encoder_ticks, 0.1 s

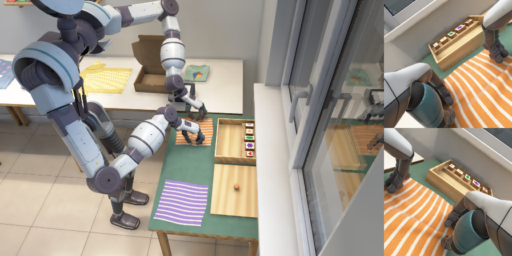R joints 38 25 -69 111 6 -78 61, 506 77 21, -1 2 -100, 98 21 -1, 25, tips 21 44 154, 30 88 155, 6 92 154. L joints 83 61 -125 122 6 -55 105, 485 260 20, 1 -2 -100, -100 -3 -1, 14, tips 23 -42 151, 30 -71 153, 5 -82 153. Torso joints 563. Camera 837 -1026 1270, -20 68 -71, 97 23 -5
2480,2336,1263,3316,2115,1162,2748,25,21,44,154,30,88,155,6,92,154,2990,2743,623,3436,2121,1422,3238,14,23,-42,151,30,-71,153,5,-82,153,563

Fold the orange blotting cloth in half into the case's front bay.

2479,2335,1261,3311,2113,1165,2747,8,21,50,153,30,86,155,6,91,154,2978,2751,645,3438,2137,1422,3217,13,23,-42,151,30,-71,153,5,-81,153,563
